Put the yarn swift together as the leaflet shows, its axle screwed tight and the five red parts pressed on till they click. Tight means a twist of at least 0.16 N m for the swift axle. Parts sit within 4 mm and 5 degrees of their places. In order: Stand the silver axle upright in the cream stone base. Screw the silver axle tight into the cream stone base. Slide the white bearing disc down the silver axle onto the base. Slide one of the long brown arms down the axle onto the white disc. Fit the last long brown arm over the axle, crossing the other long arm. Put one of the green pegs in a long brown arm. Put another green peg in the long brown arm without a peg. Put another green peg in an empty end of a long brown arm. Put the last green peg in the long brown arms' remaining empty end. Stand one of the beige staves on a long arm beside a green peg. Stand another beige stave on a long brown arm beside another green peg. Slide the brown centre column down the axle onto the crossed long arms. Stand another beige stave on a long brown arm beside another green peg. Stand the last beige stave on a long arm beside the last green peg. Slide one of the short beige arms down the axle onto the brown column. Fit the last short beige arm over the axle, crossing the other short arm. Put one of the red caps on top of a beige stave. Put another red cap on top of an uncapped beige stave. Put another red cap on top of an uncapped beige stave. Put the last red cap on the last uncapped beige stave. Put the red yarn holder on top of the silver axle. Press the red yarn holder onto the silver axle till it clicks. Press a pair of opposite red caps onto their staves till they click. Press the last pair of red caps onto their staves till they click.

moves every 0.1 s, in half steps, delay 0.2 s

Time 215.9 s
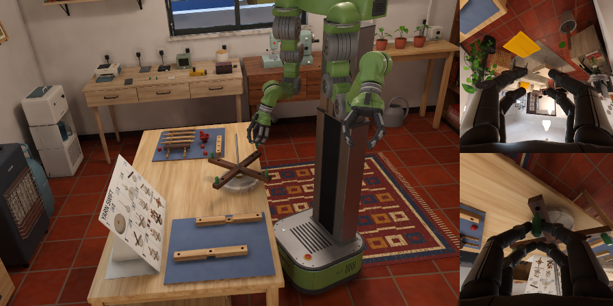C530 R514722659462590478554502416011t519487647i518514647m482507644r482494644e568686745 L586642501470570435590499457037t519527646i518474646m482474646r482526647e602654598

R501502506i501489496
Ri501489496
R499504504i502489496
R498512503i502489496
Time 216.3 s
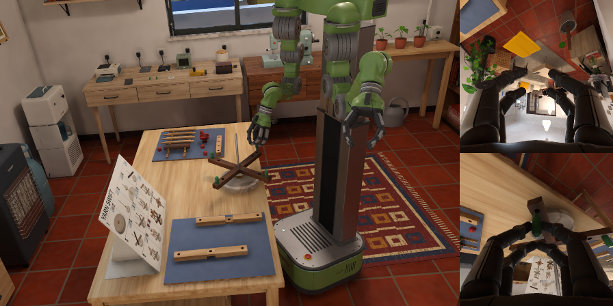C530 R514722659462590477554502416011t519487647i518514647m482507644r482494644e569686745 L586642500470570435590499457037t519527646i518474646m482474646r482526647e602654598

R496518499501500498500i502489496
R497522500i502489496
R499522502i502489496
Ri502489496
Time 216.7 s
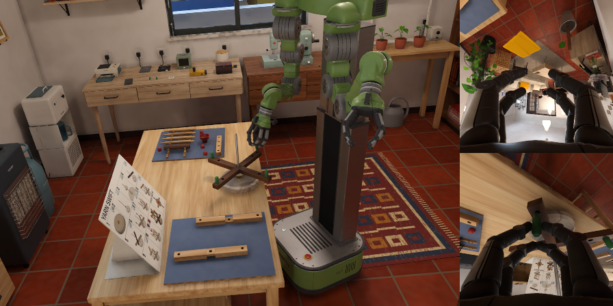C530 R513724659463590478554502416011t519487647i518514647m482507644r482494644e568686744 L586642501470570435590499457037t519527646i518474646m482474646r482526647e602654598

R499506504i502489496
Ri502489496
Ri502489496
R499504504i502489496
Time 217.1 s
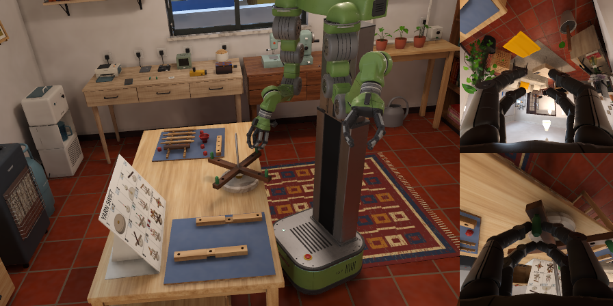C530 R513727659463590478554502416011t519487647i518514647m482507644r482494644e569686745 L586642501470570435590499457037t519527646i518474646m482474646r482526647e602654598

R499508504i502489496
R499512504i502489496
R499514504t499508497i502489496
R499514504i502489496
Ri502489496
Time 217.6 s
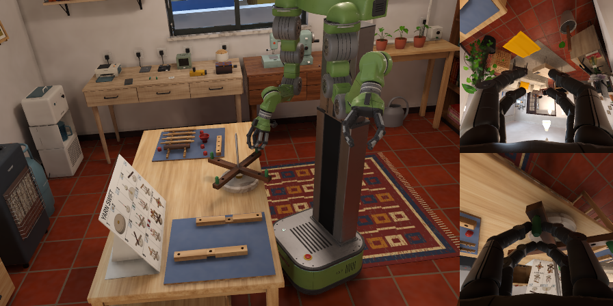C530 R513728659463590478554502416011t519487647i518514647m482507644r482494644e569687745 L586642501470570435590499457037t519527646i518474646m482474646r482526647e602654598

Rt500508497i502489496
Ri502489496
Ri502489496
Rt500506497i501492497m500497499r500503499
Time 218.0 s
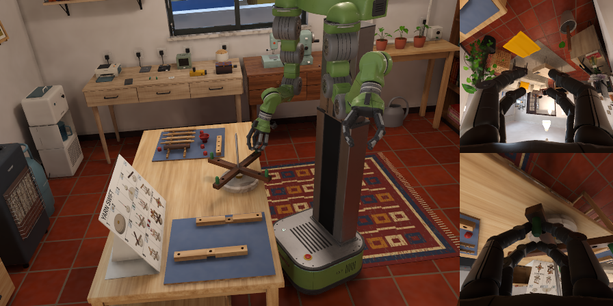C530 R513729659463590478554502416011t518487647i518514647m482507644r482494644e569687745 L586642501470570435590499457037t519527646i518474646m482474646r482526647e602654598

Rt500502499i500497499m500499500r500501500
Rt500499500i500501500m500501500r500499500
Rt500499500i500501500m500501500r500499500
Rt500498500i500502500m500502500r500498500
